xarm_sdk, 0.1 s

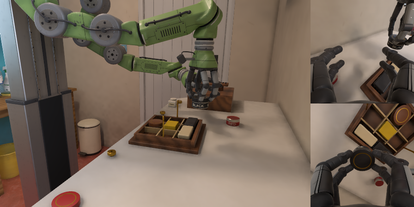R 643 -30 169, -1 -1 -100, -69 72 0, 40, tips 19 -27 146, 18 29 146, -18 29 146, -18 -28 146. L 647 128 158, 75 -62 -24, -64 -77 1, 86, tips 18 51 147, 18 -51 147, -18 -51 147, -18 51 147. Base. Camera 763 -740 333, -36 90 -26, 93 37 0
right.set_servo_cartesian([643.3, -30.4, 168.8, 179.8, -0.7, -136.1])
right.set_gripper_position(271)
right.move_thumb(18.7, -27.4, 146.2)
right.move_index(18.4, 28.8, 146.3)
right.move_middle(-18.4, 29.1, 146.2)
right.move_ring(-18.4, -28.4, 146.1)
left.set_servo_cartesian([647.1, 128.0, 158.3, 178.7, -76.4, -38.4])
left.set_gripper_position(577)
left.move_thumb(18.1, 50.9, 146.8)
left.move_index(18.4, -50.8, 146.6)
left.move_middle(-18.4, -50.7, 146.9)
left.move_ring(-18.4, 50.6, 147.0)
base.move(0.0, 0.0, 0.0)

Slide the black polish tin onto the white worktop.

right.set_servo_cartesian([657.5, -35.3, 168.9, 179.8, -0.3, -139.7])
right.set_gripper_position(171)
right.move_thumb(18.3, -16.7, 143.5)
right.move_index(19.4, 12.8, 141.3)
right.move_middle(-17.4, 12.3, 141.4)
right.move_ring(-17.4, -12.4, 142.1)
left.set_servo_cartesian([627.4, 101.8, 164.4, 177.5, -77.7, -41.2])
left.set_gripper_position(573)
left.move_middle(-18.4, -50.7, 146.7)
left.move_ring(-18.4, 50.9, 147.0)
base.move(-0.1, 0.0, 0.0)
